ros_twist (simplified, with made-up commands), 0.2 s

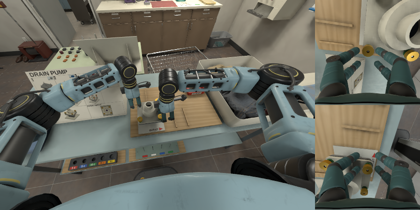R 385 -87 119, 0 0 -100, -99 -12 0, 33, tips 19 -25 131, 19 25 131, -19 25 131, -19 -25 131. L 486 55 120, 1 0 -100, -99 -12 -1, 34, tips 19 25 131, 19 -25 131, -19 -24 131, -19 25 131. Base. Head -9 54. Camera 126 -11 583, 57 -9 -82, -15 -99 0

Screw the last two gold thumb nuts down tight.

right_twist: {linear: {x: -0.001, y: 0.002, z: -0.002}, angular: {x: 0.00, y: 0.00, z: 0.00}}
right_gripper: {position: 0.021}
right_thumb: {thumb_x: 0.000, thumb_y: 0.037, thumb_z: 0.001}
right_index: {index_x: 0.000, index_y: -0.042, index_z: 0.000}
right_middle: {middle_x: 0.000, middle_y: -0.040, middle_z: 0.000}
right_ring: {ring_x: 0.000, ring_y: 0.043, ring_z: 0.000}
left_twist: {linear: {x: -0.002, y: 0.002, z: -0.002}, angular: {x: 0.00, y: 0.02, z: 0.01}}
left_gripper: {position: 0.020}
left_thumb: {thumb_x: 0.000, thumb_y: -0.044, thumb_z: 0.000}
left_index: {index_x: 0.000, index_y: 0.045, index_z: 0.000}
left_middle: {middle_x: 0.000, middle_y: 0.039, middle_z: 0.000}
left_ring: {ring_x: 0.000, ring_y: -0.042, ring_z: 0.002}
cmd_vel: {linear: {x: 0.000, y: 0.000}, angular: {z: 0.00}}
head: {pan: 0.00, tilt: 0.00}
